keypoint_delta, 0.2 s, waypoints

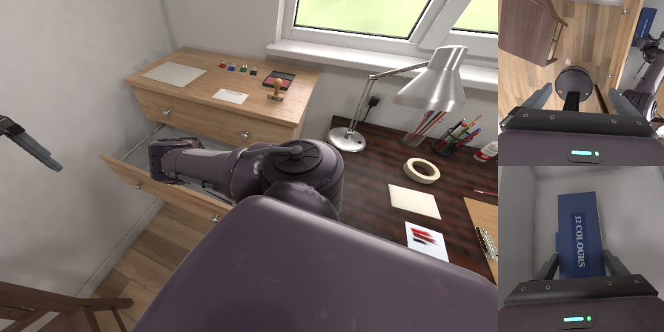R -340 730 565, -52 82 23, 40 -1 92, 85. L -330 217 126, 0 100 0, 40 0 92, 110. Camera 1335, 0 77 63, 100 0 0

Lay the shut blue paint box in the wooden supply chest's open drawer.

R501513499503499510495499492 L500500499500500501500500501
